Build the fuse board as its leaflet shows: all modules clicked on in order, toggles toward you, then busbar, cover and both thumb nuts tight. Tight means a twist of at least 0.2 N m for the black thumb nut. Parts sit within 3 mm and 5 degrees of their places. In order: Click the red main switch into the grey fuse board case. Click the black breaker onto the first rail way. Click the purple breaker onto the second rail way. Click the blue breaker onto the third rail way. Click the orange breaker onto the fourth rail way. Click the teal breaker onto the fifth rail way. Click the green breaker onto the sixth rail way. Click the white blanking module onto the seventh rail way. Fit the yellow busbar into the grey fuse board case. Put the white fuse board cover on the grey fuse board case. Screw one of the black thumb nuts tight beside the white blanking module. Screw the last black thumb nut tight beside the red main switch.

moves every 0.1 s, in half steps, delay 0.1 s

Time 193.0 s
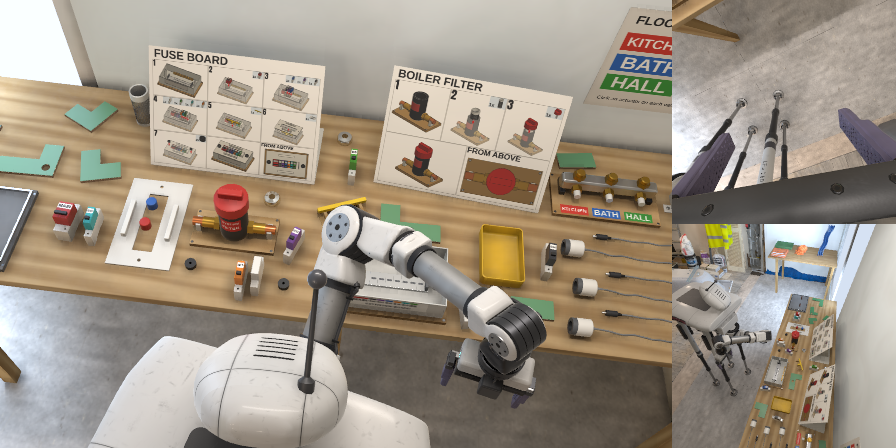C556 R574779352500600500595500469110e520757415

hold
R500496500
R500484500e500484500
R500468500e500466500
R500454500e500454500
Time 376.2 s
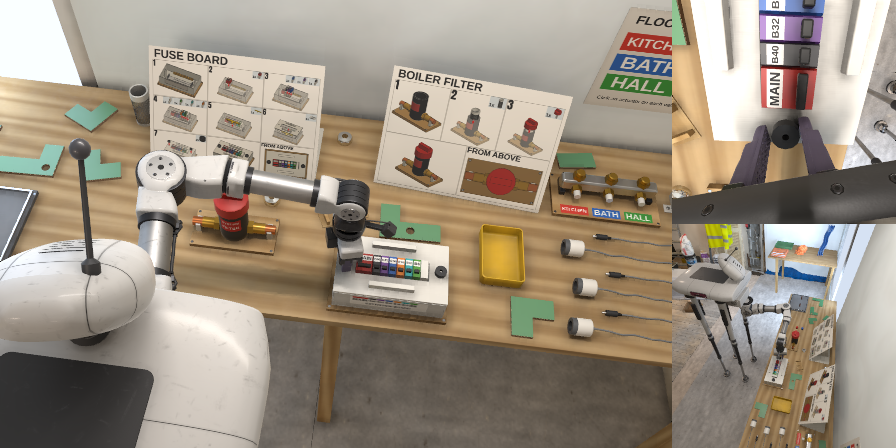C556 R521830445500600501517501402031e431761446

R500478500500382500500e496488498
R500484500500376500500
R500492500500376500500
R500496500500376500500
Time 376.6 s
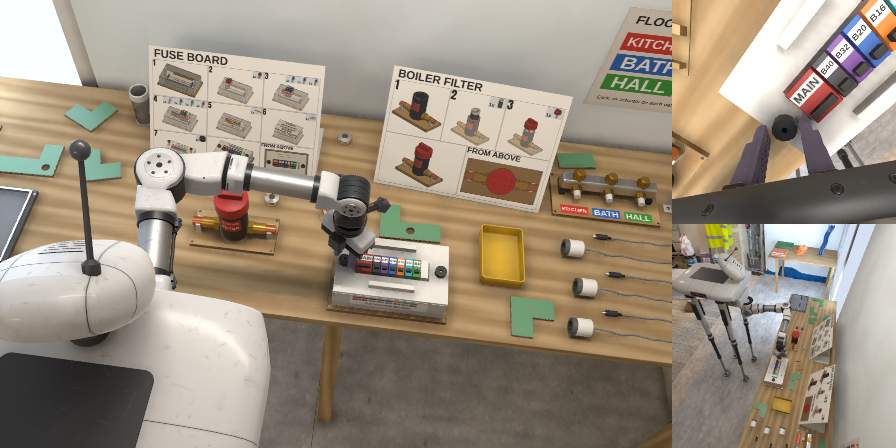C556 R521826444499600500580501440031e431758445

R500500500500376500500
R500500500501378498500
R500500500501378498500
R498500499500376500500
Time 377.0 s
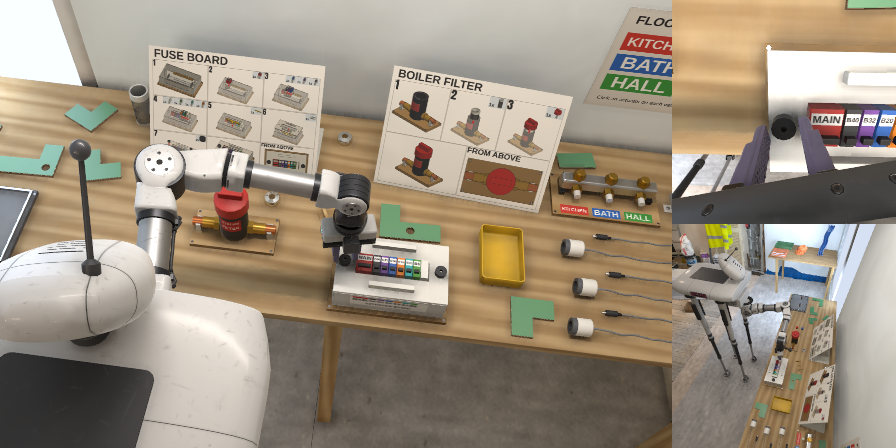C556 R521825444500600500597500524031e432755445

R501500498498376499500
R500500500500376500500
R500500500500376500500
R500500500500376500500
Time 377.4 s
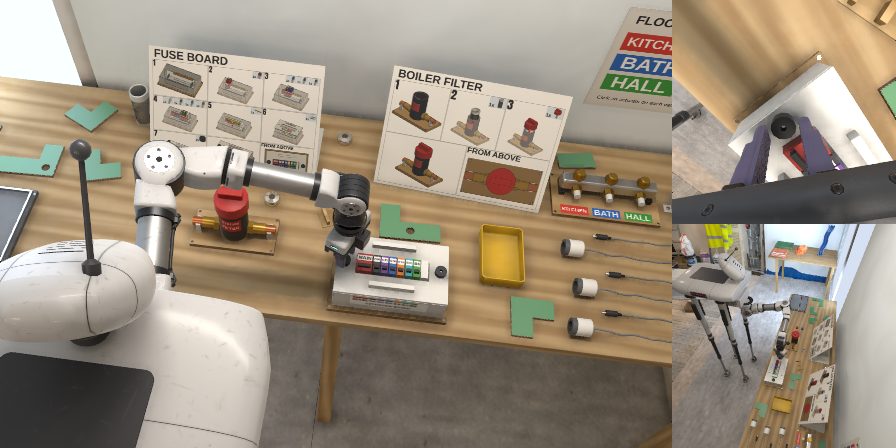C556 R521825444500600500542500591031e432752444

R500500500500378500500
R500500500500378500500
R500500500500376500500
R499500502500376500500
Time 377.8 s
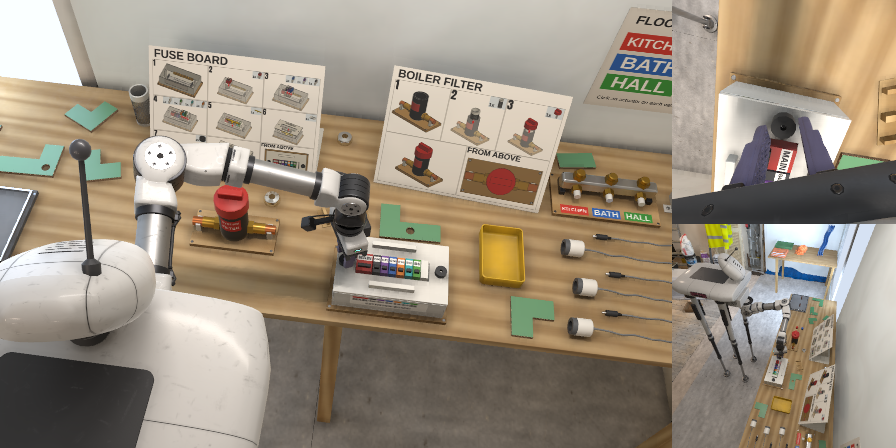C556 R521825444500600500457500590031e433747443

R500500500500376500500
R500500500500376500500
R501500498500376500500e501494498
R501500498500378500500e499504502
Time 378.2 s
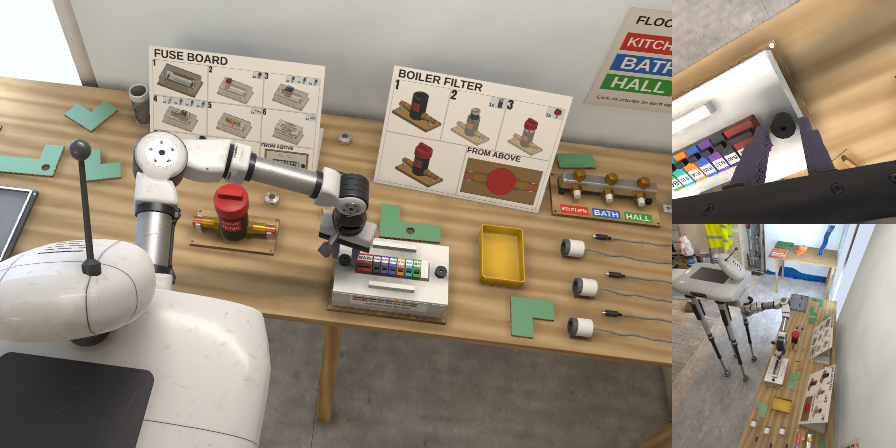C556 R521825445500600500403500523031e434742442

R500506500500378500500
R500510500502376501500
R500518500500376500500
R500522500500384500469
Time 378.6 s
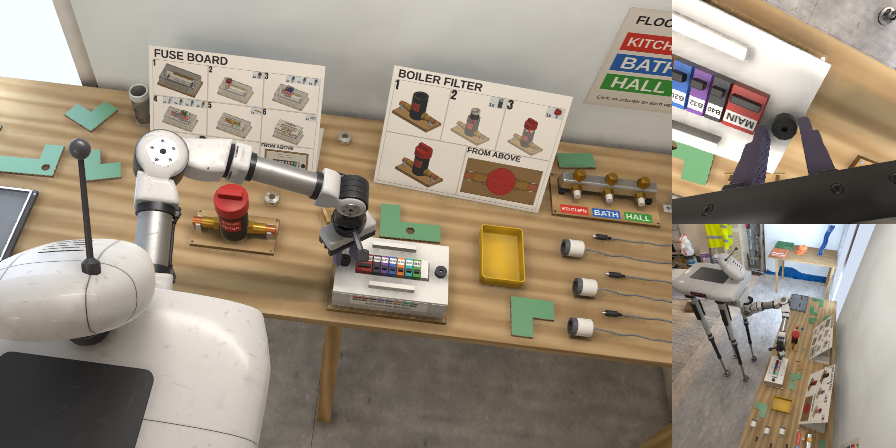C556 R521827444500600500420500440031e435741441

R499516502500426500500
R500506500500470500500
hold
hold
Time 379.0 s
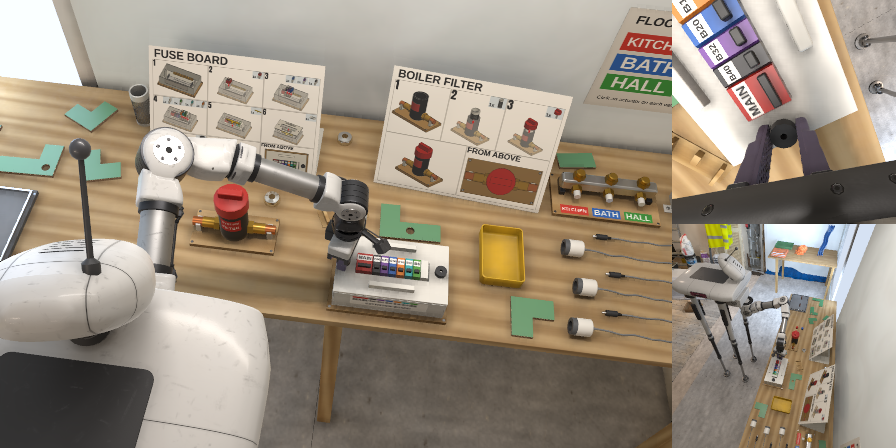C556 R521830444500600500464500407025e437739441

hold
R500502500500510500500
R500502500500550500500
R500502500500594500500
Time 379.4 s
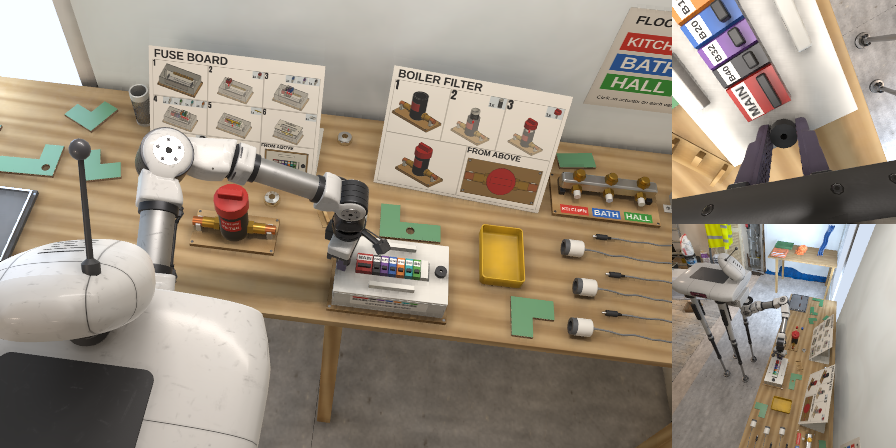C556 R521830444500600500459500409025e437739441

R500502500500618500500
R500502500500624500500
R500502500500626500500
R500502500500626500500
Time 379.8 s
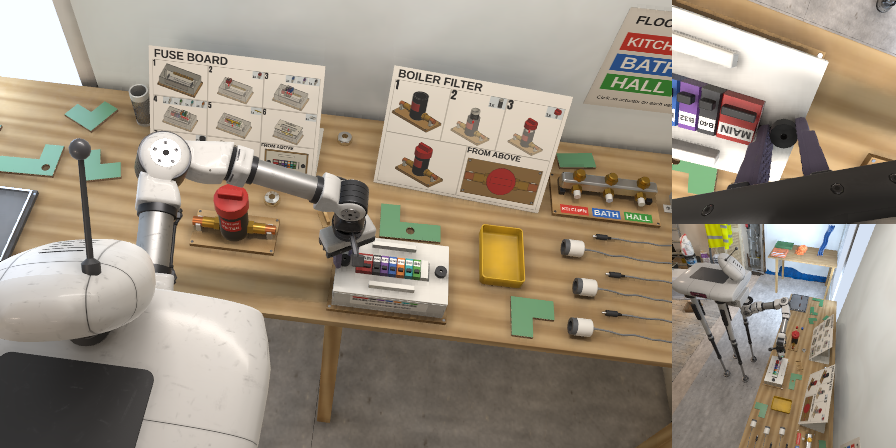C556 R521830444500600500405500469025e435743442

R500502500500624500500
R500502500500624500500
R500502500500624500500
R499500502500624500500
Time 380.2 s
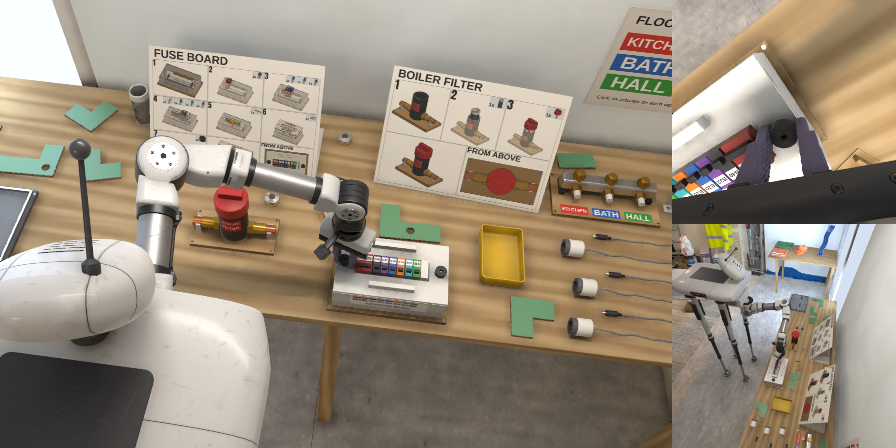C556 R521830444500600500416500554025e433748444

R499500502500624500500
R499500502500624500500
R499500502500624500500
R500500500500624500500
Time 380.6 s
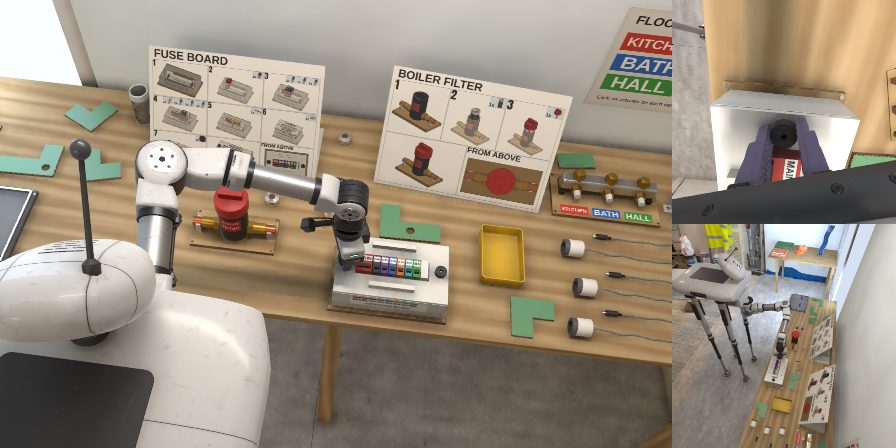C556 R521830444500600500489500599025e433752444

R499500502500622500500
R499500502500622500500
R499500502500624500500
R499500502500624500500
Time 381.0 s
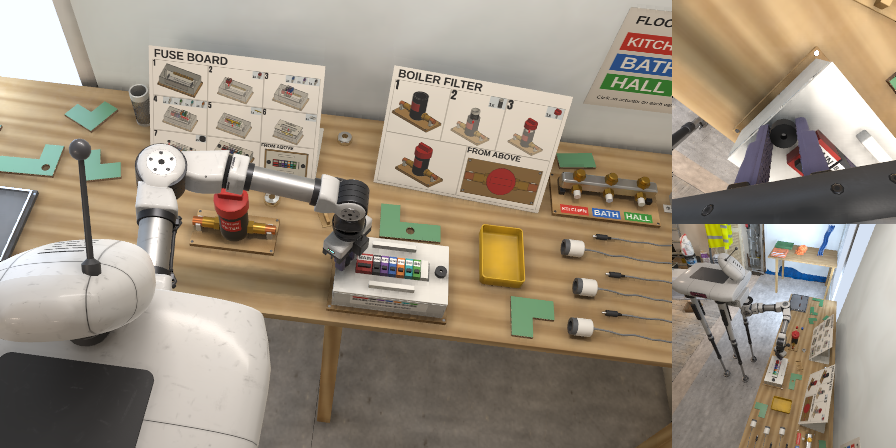C556 R521830444500600500570500572025e432755445

R499500502500624500500
R499500502500624500500
R499500502500624500500
R501502503500624500500
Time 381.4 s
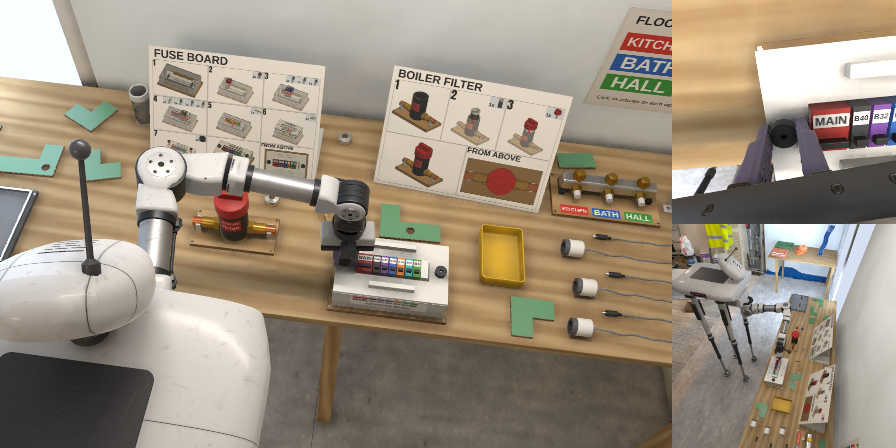C556 R521830444500600500600500491025e432758445

R501502503500624500500
R501502503500624500500
R501502503500624500500
R499502502500616500500
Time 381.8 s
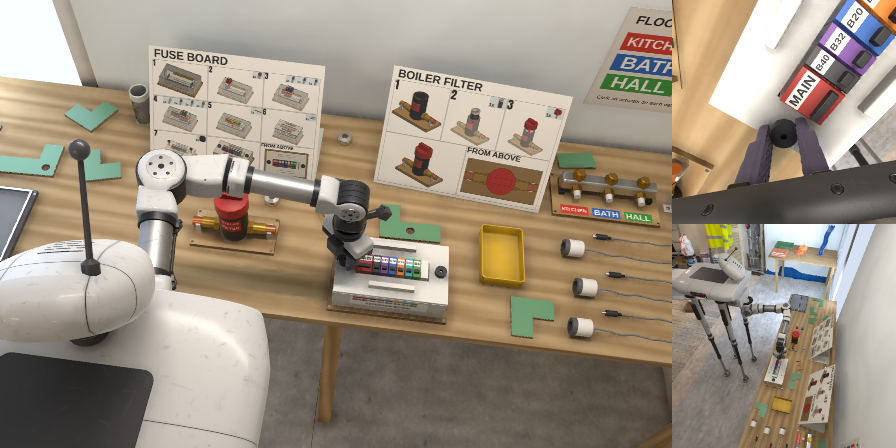C556 R521830444499600500556501417025e432760445

R500502500500574500500
R500502500500530500500
hold
hold
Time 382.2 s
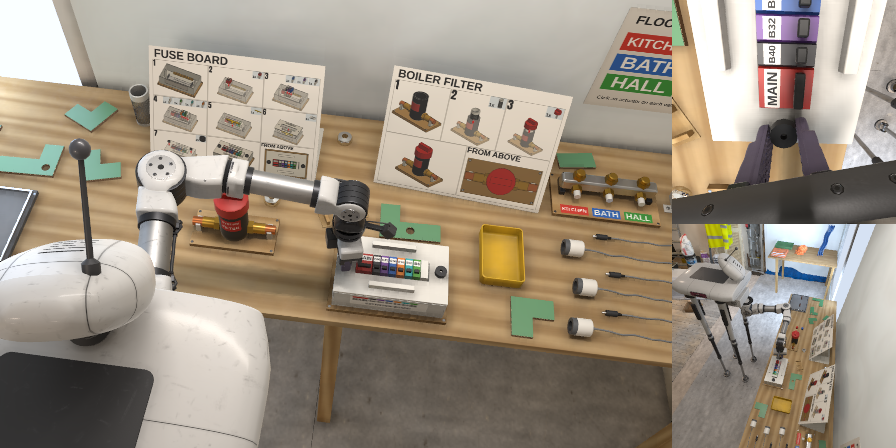C556 R521830444500600501514501401025e431761446

R502502501500500500515
R502502501500500500506
hold
hold
hold
